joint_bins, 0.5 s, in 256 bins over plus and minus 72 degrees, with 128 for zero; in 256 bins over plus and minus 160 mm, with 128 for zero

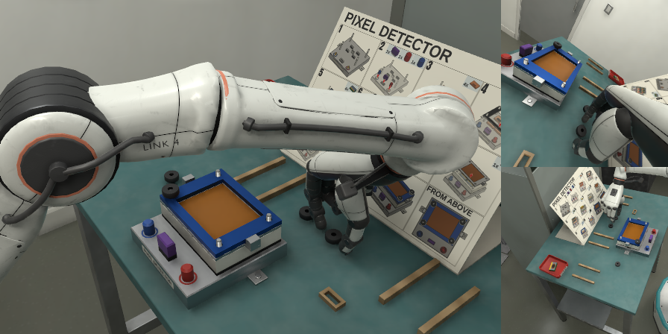R joints 32 35 71 5 101 -141, 629 -209 23, 0 0 -100, 34 94 0, 24, tips 21 34 176, 22 98 178, 9 62 105, -14 57 93, -30 56 84. Torso joints 355. Base. Camera 68 -517 611, 61 52 -59, 64 -77 -2

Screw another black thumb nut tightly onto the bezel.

128 128 128 128 128 128 31 128 132 128 128 123 128 128 128 128 128 128 128 128 128 128 128 128 128 128
